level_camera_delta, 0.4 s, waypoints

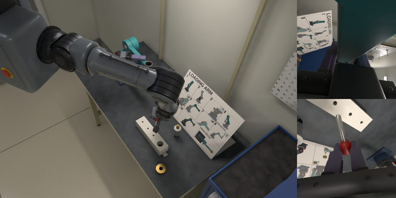R 43 1085 728, -16 90 40, -97 -22 10, 21. L -29 921 983, 100 0 -5, 0 -100 2, 38. Base. Camera 1264, 0 79 62, 100 0 0

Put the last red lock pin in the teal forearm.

R503500500500500500479 L508498494502501500462 B500500500
